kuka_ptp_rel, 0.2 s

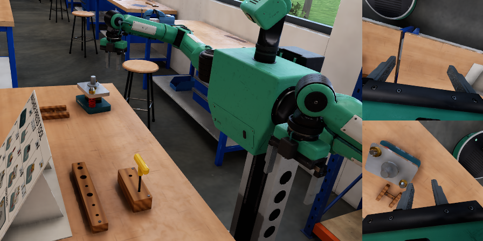R joints 83 106 -69 110 -83 103 140, 344 -624 1108, 0 0 -100, -71 70 0, 37. L joints 124 90 -91 132 -66 114 -133, 332 417 1173, 0 0 -100, 0 100 0, 110. Torso joints 652. Base. Camera 893 802 1592, -50 -75 -43, -85 51 11

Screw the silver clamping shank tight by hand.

R: PTP_REL {A1 0.67, A2 1.73, A3 0.43, A4 3.89, A5 1.37, A6 0.52, A7 2.36}
